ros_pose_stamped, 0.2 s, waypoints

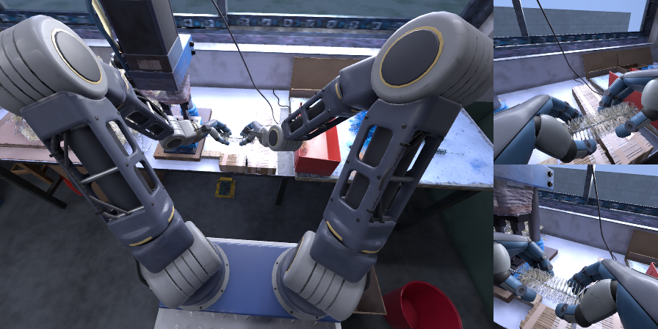R 628 51 938, 4 64 -77, 100 -7 0, 27, tips 13 17 104, 18 57 106, 3 55 105, -10 51 102. L 630 108 936, 0 -71 -70, -100 0 0, 27, tips 13 -17 105, 18 -58 106, 3 -55 105, -10 -51 102. Camera 134 5 1485, 57 4 -82, 7 -100 0
right_pose: {position: {x: 0.6278, y: 0.0510, z: 0.9384}, orientation: {x: -0.687, y: -0.642, z: -0.249, w: 0.232}}
right_gripper: {position: 0.0265}
right_thumb: {thumb_x: 0.0127, thumb_y: 0.0173, thumb_z: 0.1045}
right_index: {index_x: 0.0182, index_y: 0.0574, index_z: 0.1059}
right_middle: {middle_x: 0.0035, middle_y: 0.0554, middle_z: 0.1055}
right_ring: {ring_x: -0.0104, ring_y: 0.0506, ring_z: 0.1022}
left_pose: {position: {x: 0.6301, y: 0.1077, z: 0.9360}, orientation: {x: 0.652, y: -0.653, z: 0.271, w: 0.273}}
left_gripper: {position: 0.0273}
left_thumb: {thumb_x: 0.0128, thumb_y: -0.0167, thumb_z: 0.1046}
left_index: {index_x: 0.0183, index_y: -0.0580, index_z: 0.1057}
left_middle: {middle_x: 0.0031, middle_y: -0.0552, middle_z: 0.1054}
left_ring: {ring_x: -0.0104, ring_y: -0.0508, ring_z: 0.1024}

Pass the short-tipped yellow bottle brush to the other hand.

right_pose: {position: {x: 0.6278, y: 0.0509, z: 0.9383}, orientation: {x: -0.687, y: -0.642, z: -0.249, w: 0.232}}
right_gripper: {position: 0.0115}
right_thumb: {thumb_x: 0.0138, thumb_y: 0.0369, thumb_z: 0.0995}
right_index: {index_x: 0.0175, index_y: 0.0436, index_z: 0.1019}
right_middle: {middle_x: 0.0039, middle_y: 0.0488, middle_z: 0.1033}
right_ring: {ring_x: -0.0103, ring_y: 0.0488, ring_z: 0.1011}
left_pose: {position: {x: 0.6299, y: 0.1097, z: 0.9361}, orientation: {x: 0.652, y: -0.653, z: 0.271, w: 0.273}}
left_gripper: {position: 0.0332}
left_thumb: {thumb_x: 0.0128, thumb_y: -0.0127, thumb_z: 0.1046}
left_index: {index_x: 0.0183, index_y: -0.0620, index_z: 0.1057}
left_middle: {middle_x: 0.0030, middle_y: -0.0602, middle_z: 0.1054}
left_ring: {ring_x: -0.0104, ring_y: -0.0558, ring_z: 0.1024}
